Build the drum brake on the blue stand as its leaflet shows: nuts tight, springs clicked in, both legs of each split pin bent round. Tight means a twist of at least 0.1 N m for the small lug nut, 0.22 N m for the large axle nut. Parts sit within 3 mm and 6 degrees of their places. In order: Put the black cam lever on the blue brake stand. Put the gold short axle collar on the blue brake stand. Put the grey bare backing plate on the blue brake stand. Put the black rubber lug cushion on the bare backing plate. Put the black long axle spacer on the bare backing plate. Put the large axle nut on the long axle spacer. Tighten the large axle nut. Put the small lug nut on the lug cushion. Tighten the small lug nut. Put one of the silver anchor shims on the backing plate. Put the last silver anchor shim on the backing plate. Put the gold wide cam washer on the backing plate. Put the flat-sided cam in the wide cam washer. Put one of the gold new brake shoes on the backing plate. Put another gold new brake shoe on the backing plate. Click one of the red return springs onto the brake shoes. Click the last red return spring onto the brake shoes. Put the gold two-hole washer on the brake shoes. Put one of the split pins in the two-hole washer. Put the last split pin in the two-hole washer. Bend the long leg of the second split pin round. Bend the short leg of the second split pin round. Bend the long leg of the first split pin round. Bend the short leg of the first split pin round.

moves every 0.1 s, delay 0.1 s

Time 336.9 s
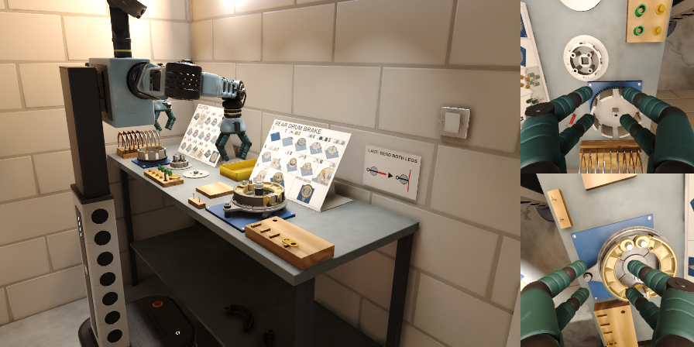C518 R472587577500600500591500541045t519470631i519530631m481530631r481470631e446521506 L379587715499600500419500442032t519524631i519476631m481476631r481524631e303524717

L498507512500468500500
L497510516500460500500
L496511519501455500500
L496511520501454500500
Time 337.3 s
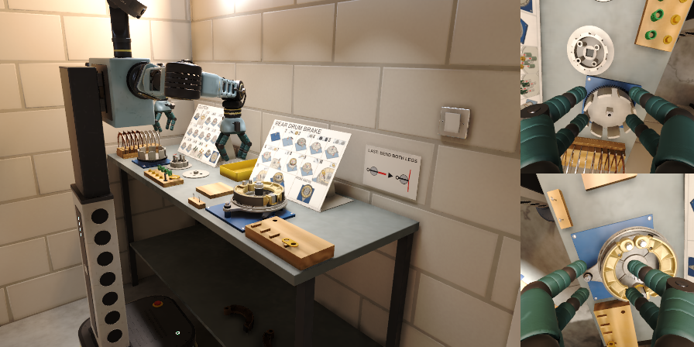C518 R473587576500600500591500541045t519470631i519530631m481530631r481470631e446521506 L379589719499600499442499418048t519532631i519469631m481468631r481532631e303524717

L496511520501453500500i500499500
L497511520501453500500
L497511520501453500500
L496511520501453500500
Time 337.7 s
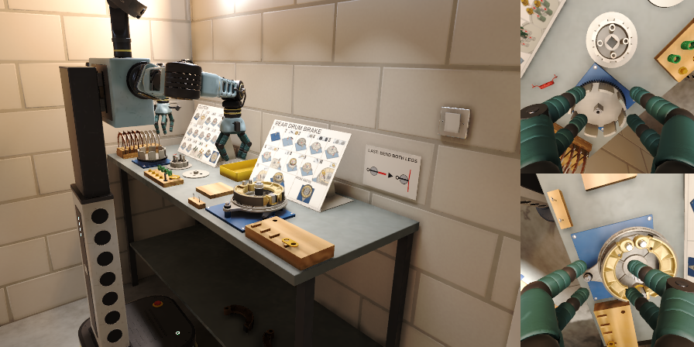C518 R472587577500600500591500541045t519470631i519530631m481530631r481470631e446521506 L378594727499600500497499400049t519533631i519468631m481468631r481532631e304524718

L496511520501453500500
L496511520501453500500
L496512519501453500500
L497511519501453499500
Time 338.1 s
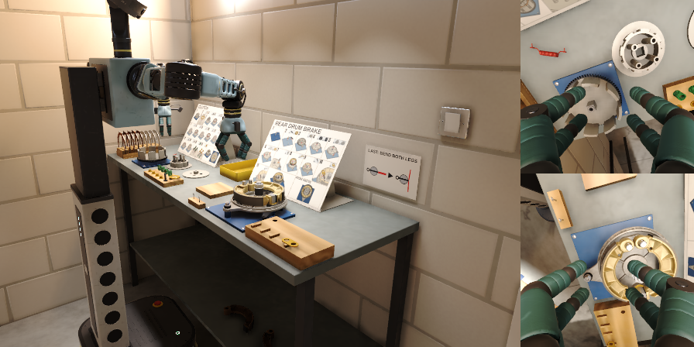C518 R472587577500600500591500541045t519470631i519530631m481530631r481470631e446521506 L377597733499600499547500412049t519533631i519468631m481468631r481532631e305524718

L497511519501453500500
L497511520501453500500
L497511520501453500500
L496511520501453500500
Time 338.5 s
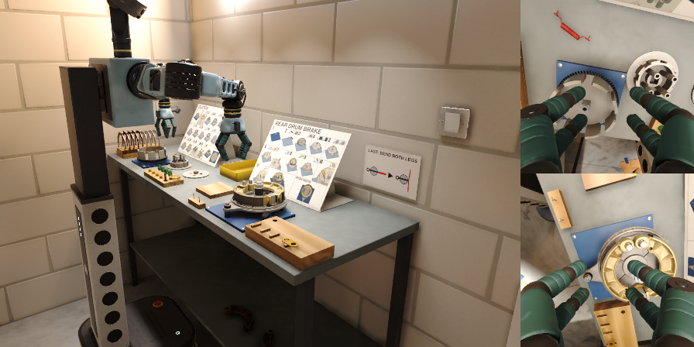C518 R472587577500600500591500541045t519470631i519530631m481530631r481470631e446521506 L376601740499600499585500447049t519533631i519468631m481468631r481532631e306525719

L496511520501453500500
L496511520501453500500
L497511520501453500500
L497511520501453500500
